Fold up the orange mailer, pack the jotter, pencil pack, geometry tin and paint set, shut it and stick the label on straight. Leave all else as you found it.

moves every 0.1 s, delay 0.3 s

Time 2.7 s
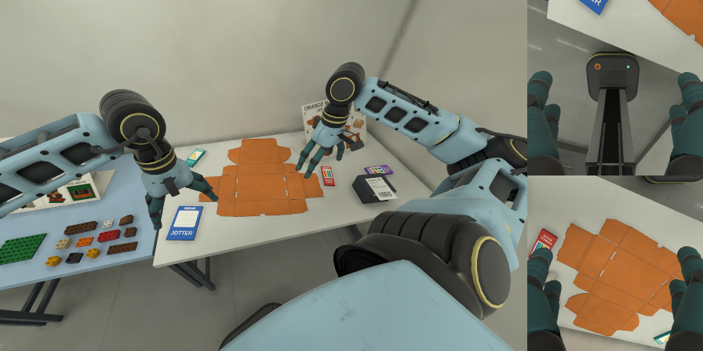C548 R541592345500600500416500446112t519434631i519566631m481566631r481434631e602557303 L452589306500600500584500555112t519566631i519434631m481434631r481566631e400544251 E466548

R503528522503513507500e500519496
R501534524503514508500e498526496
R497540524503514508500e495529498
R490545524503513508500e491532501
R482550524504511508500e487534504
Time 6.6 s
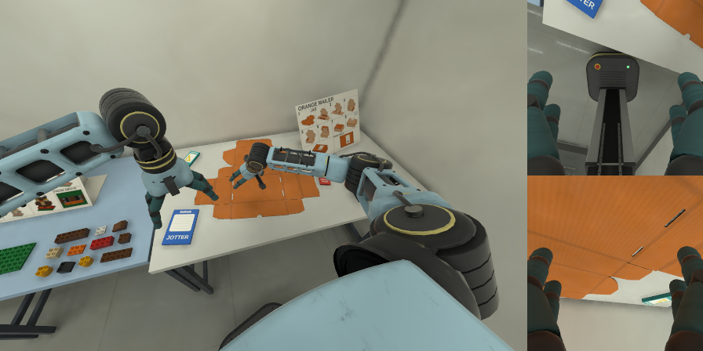C548 R481643376474588539417500445112t519434631i519566631m481566631r481434631e564584325 L452589307500600500584500555112t519566631i519434631m481434631r481566631e401544250 E466548

B530498425
B530498424
B529499426
B527499432
B523499441
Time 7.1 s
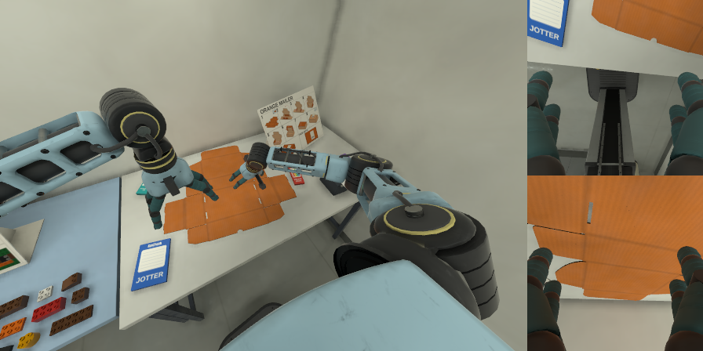C548 R481643376474588539417500445112t519434631i519566631m481566631r481434631e563584324 L453589306500600500584500555112t519566631i519434631m481434631r481566631e401544247 E466548

B519499452
B514499464
B508500478
hold
R499498497
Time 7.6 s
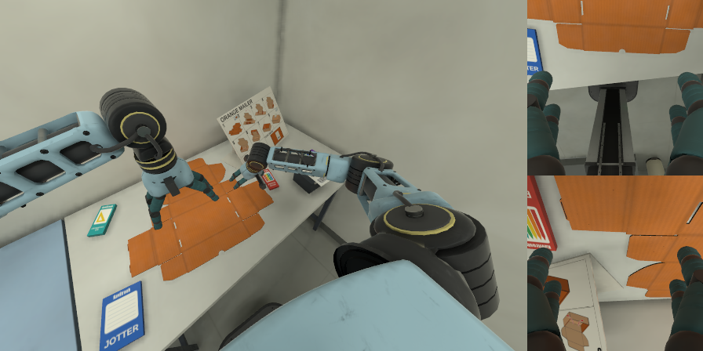C548 R481643375474588539417500445112t519434631i519566631m481566631r481434631e564584323 L453589306500600500584500555112t519566631i519434631m481434631r481566631e401544248 E466548

hold
hold
hold
hold
hold
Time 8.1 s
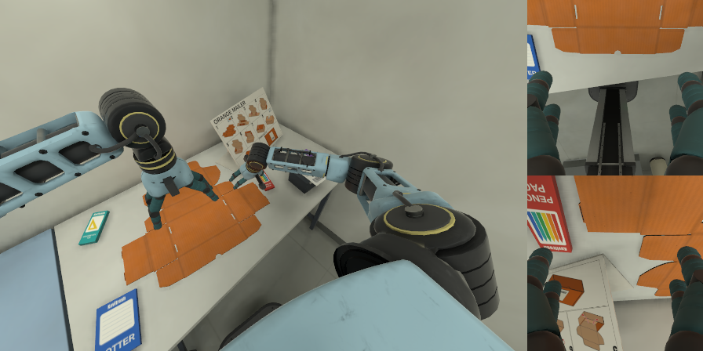C548 R481643376474588539417500445112t519434631i519566631m481566631r481434631e565584324 L453589306500600500584500555112t519566631i519434631m481434631r481566631e401544251 E466548

hold
hold
hold
hold
L507508492497487483500
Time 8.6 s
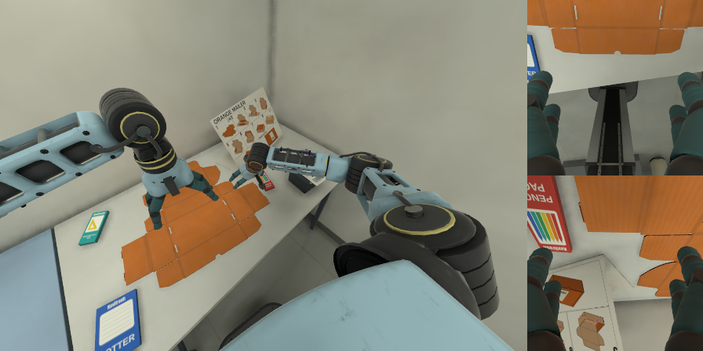C548 R481643376474588539417500445112t519434631i519566631m481566631r481434631e565584324 L453589306500600500584500555112t519566631i519434631m481434631r481566631e401544251 E466548

L513514486493474467500
L516516484488463455500
L515512486486461453500
L511506491488470465500
L507502495492480478500
L505498497490480478500
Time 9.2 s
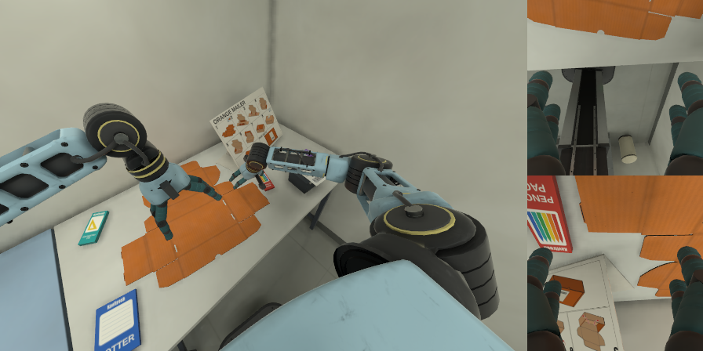C548 R481643376474588539417500445112t519434631i519566631m481566631r481434631e565584324 L456592303527596497567483572112t519566631i519434631m481434631r481566631e394552245 E466548

L504496498487474473500
L503496498488476475500
L500496499490482481500
L497494501489480480500
L494491504484473473500
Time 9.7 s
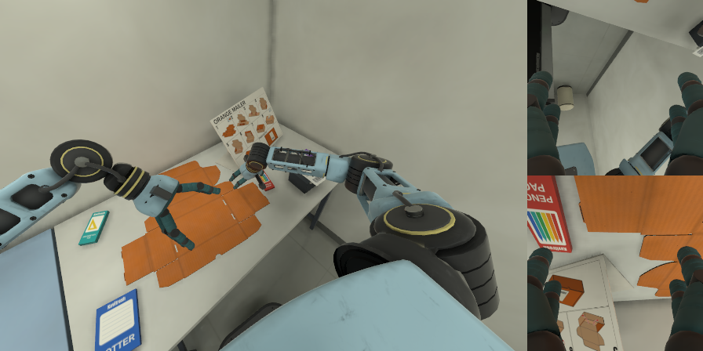C548 R481643376474588539417500445112t519434631i519566631m481566631r481434631e565584324 L461593301565576501526477594112t519566631i519434631m481434631r481566631e388564235 E466548

L488489508477464465500
L481487510473459461500
L472488513470457459500
L465489514469457458500
L458493515468458457500
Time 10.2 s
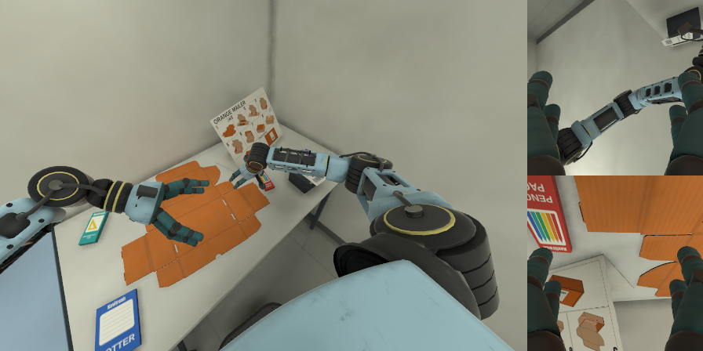C548 R481643376474588539417500445112t519434631i519566631m481566631r481434631e565584324 L460590303585551515485495599112t519566631i519434631m481434631r481566631e385572224 E466548

L452497515468459457500
L447503513468459457500
L443509511468460458500
L440515506468460458500
L439520503468461458500
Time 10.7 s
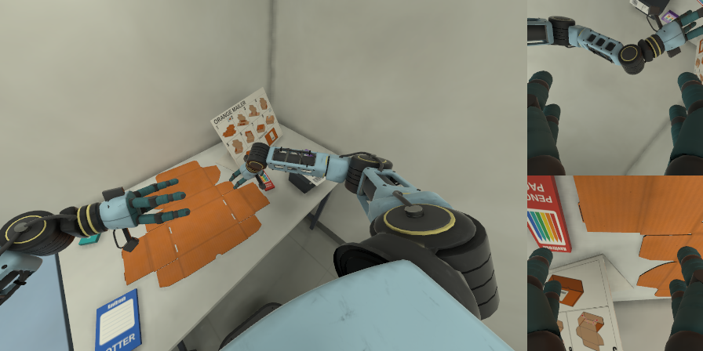C548 R481643376474588539417500445112t519434631i519566631m481566631r481434631e565584324 L446585310583515554448556565112t519566631i519434631m481434631r481566631e383578206 E466548

L439526497469461457500
L441531493470462458500
L443536486470462458500
L446541481471462459500
L452544474471461460500
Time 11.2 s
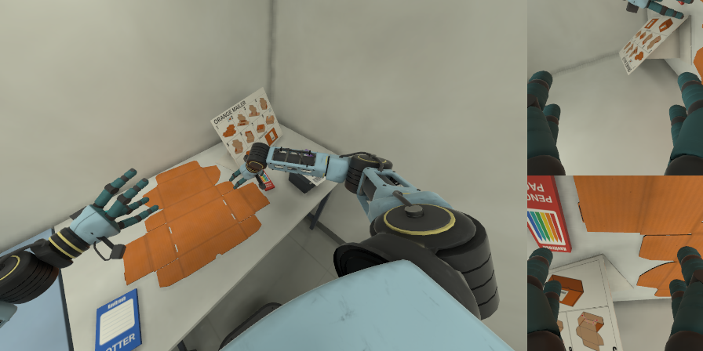C548 R481643376474588539417500445112t519434631i519566631m481566631r481434631e565584324 L421591315548508587477597504112t519566631i519434631m481434631r481566631e382576191 E466548

L457547469471461461500
L464548462472461462500
L471550457472461463500
L479550451472461465500
L487548448472461466500
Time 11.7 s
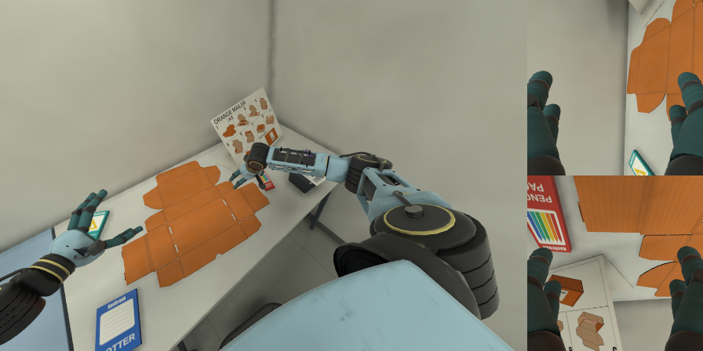C548 R481643376474588539417500445112t519434631i519566631m481566631r481434631e565584324 L399607307508531595542585469112t519566631i519434631m481434631r481566631e383570182 E466548

L495545444472461468500
L502542440471462469500
L511537437471463471500
L518532435470463473500
L525526434469464476500
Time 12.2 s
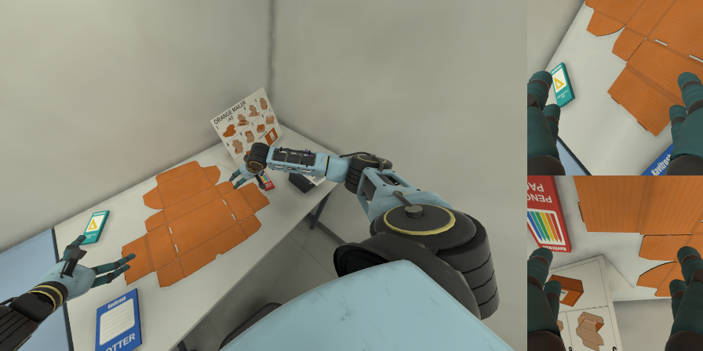C548 R481643376474588539417500445112t519434631i519566631m481566631r481434631e565584324 L389628288485567573590540482112t519566631i519434631m481434631r481566631e384566177 E466548

L530520433468466478500
L535512433467468480500
L536506436468471482500
L528501454476479488500
hold
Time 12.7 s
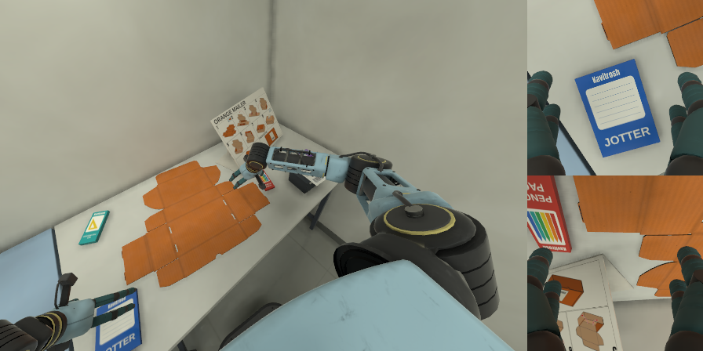C548 R481643376474588539417500445112t519434631i519566631m481566631r481434631e565584324 L395642261488594532597504524112t519566631i519434631m481434631r481566631e384564174 E466548

hold
hold
L501500499
hold
hold
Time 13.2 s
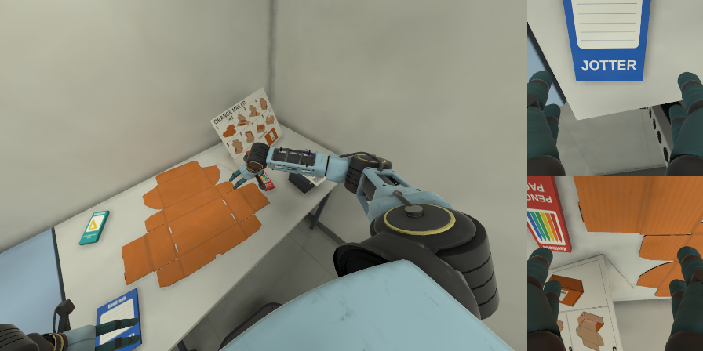C548 R481643376474588539417500445112t519434631i519566631m481566631r481434631e565584324 L405644243499600501587500549112t519566631i519434631m481434631r481566631e384563173 E466548

hold
L502500499
hold
hold
L501499499
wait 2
E509502
E533507
E565513
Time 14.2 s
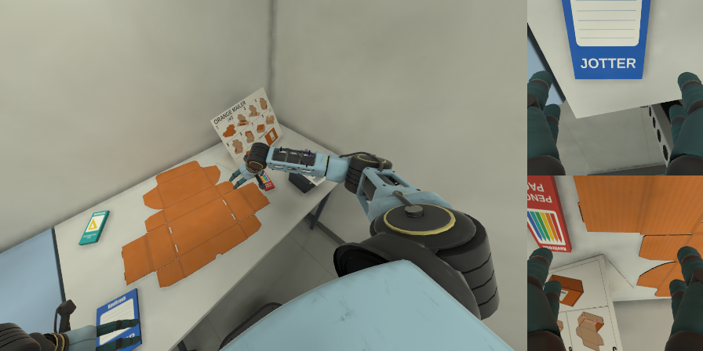C548 R481643376474588539417500445112t519434631i519566631m481566631r481434631e565584324 L405644243500600500587500549112t519566631i519434631m481434631r481566631e384564174 E466548

E592518
E600520
E586517
E555511
hold
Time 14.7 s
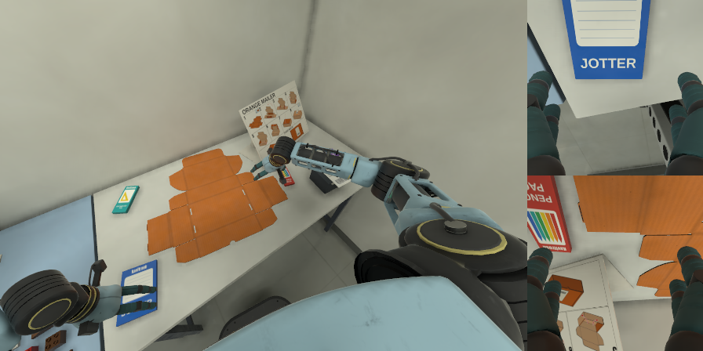C551 R512642377483588544407500463112t519434631i519566631m481566631r481434631e583583309 L410643263500600500596500530112t519566631i519434631m481434631r481566631e375563199 E478550

hold
hold
hold
hold
hold
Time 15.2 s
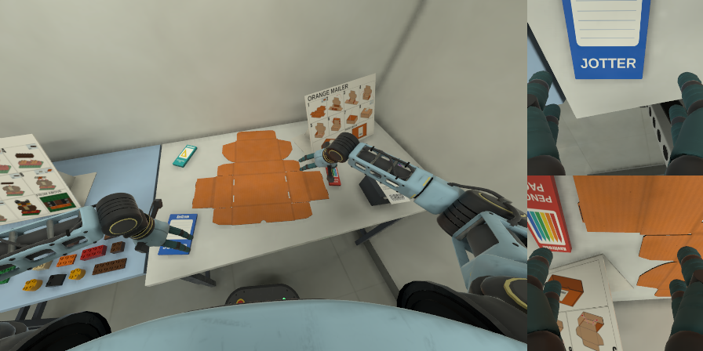C554 R555641367497588547400500493112t519434631i519566631m481566631r481434631e603582281 L424642288500600501600500500112t519566631i519434631m481434631r481566631e372562238 E496554

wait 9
R498505520t500507500i500493500m500493500r500507500 L498500517
R496513541t500512500i500488500m500488500r500512500 L495503534e505513521
R495526551t500512500 L494513543
R495535547t500511500i500489500m500489500r500511500 L494523539500499500500
R497529529t500511500i500489500m500489500r500511500 L496521524
R499516513t500511495i500489498m500489498r500511498
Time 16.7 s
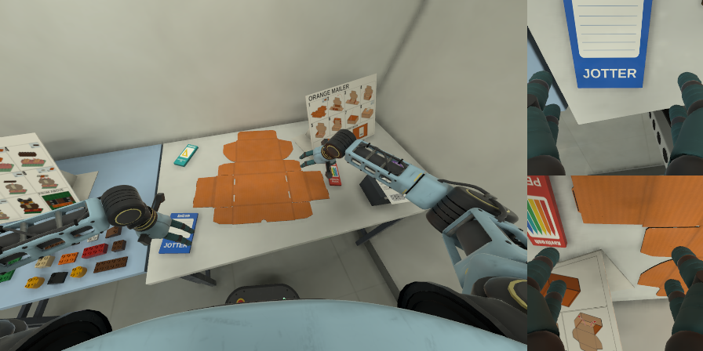C554 R555643375496588547400500493099t519443631i519558632m481558632r481442632e599583284 L423642295500600500600500500112t519566631i519434631m481434631r481566631e372564241 E496554

Rt500511490i500489493m500489493r500511493 L500504501
Rt500516482i500488486m500488486r500512486
Rt500514485i500484483m500484483r500516483
Rt500506494i500489490m500489490r500511490
Rt500502500i500493497m500493497r500507497
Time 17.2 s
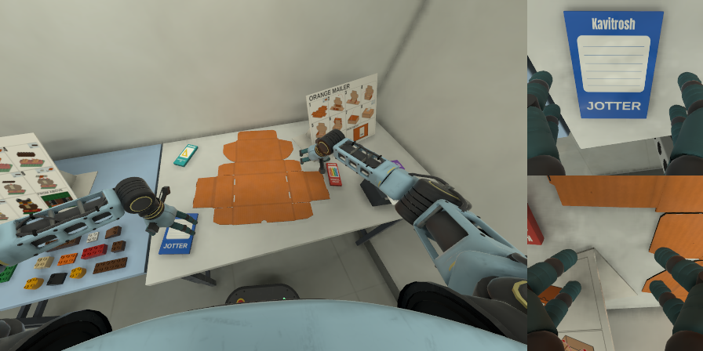C554 R554652384497588547400500493066t519460625i519542628m481542628r481458628e587586290 L422648302500600500600500500112t519566631i519434631m481434631r481566631e375569247 E496554

Rt500502498i500497496m500497496r500503496
R502499500t500505497i500495498m500495498r500505498 L500499500
Rt500509495i500487494m500487494r500513494
Rt500500499i500500497m500500497r500500497
Rt500502499i500496497m500496497r500504497 L501499500
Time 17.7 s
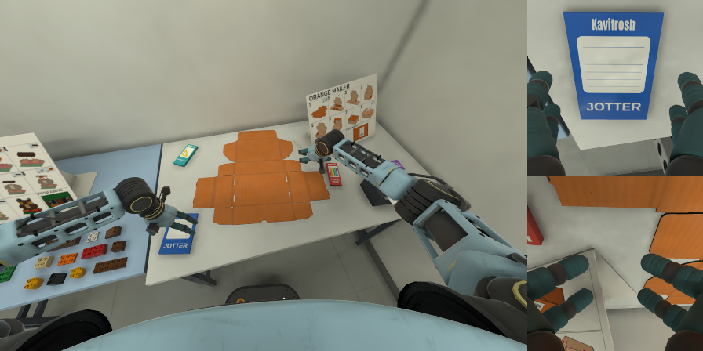C554 R554652384497588547400500493041t519472614i519529615m481529615r481472615e587586290 L422648303500600500600500500112t519566631i519434631m481434631r481566631e375569247 E496554

Rt500499498i500502497m500502497r500498497
Rt500497500i500504500m500504500r500496500
hold
hold
hold
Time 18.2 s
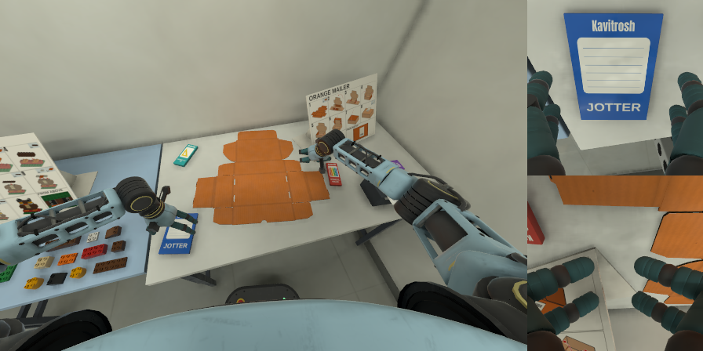C554 R554652385497588547400500493032t519476610i519524610m481524610r481476610e587586291 L422648303500600500600500500112t519566631i519434631m481434631r481566631e375569247 E496554

L499513499
L497525500
L497532499
L498530499t500494500i500506500m500506500r500494500
L500522499t500492501i500506501m500506501r500494501
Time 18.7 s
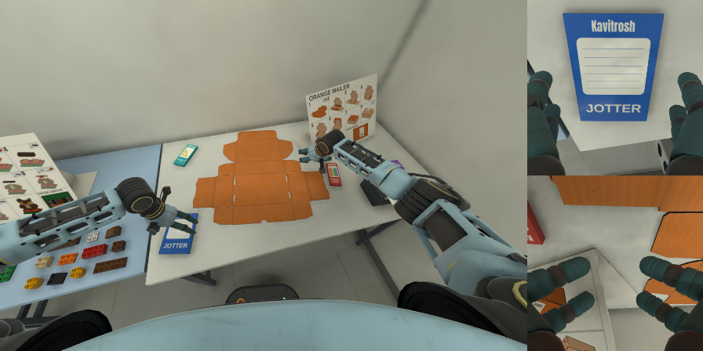C554 R554652385497588547400500493038t519473611i519527612m481527612r481473612e586586291 L422650303500600500600500501112t519566631i519434631m481434631r481566631e375569248 E496554

L501514499t500493502i500511503m500511503r500489503
Lt500496500i500504500m500504500r500496500
Lt500502499i500498499
Lt500496500i500507501m500507501r500493501
Lt500489503i500519504m500518504r500482504
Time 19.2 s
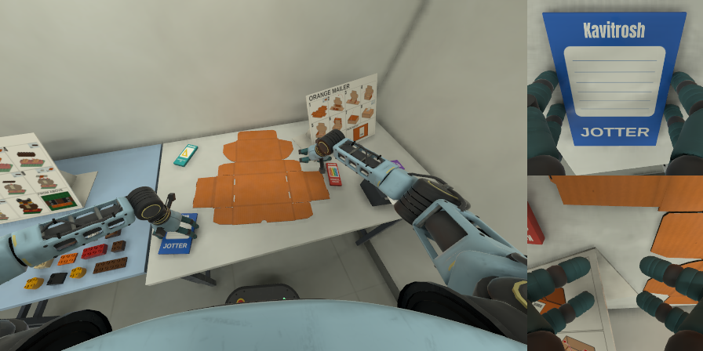C554 R554652385497588547400500493038t519473611i519527612m481527612r481473612e586586291 L421660303500600500600500501103t519559632i519440632m481440632r481560632e377574249 E496554

Lt500482503i500529504m500528504r500472504
hold
Li500526503
hold
hold
L500488499
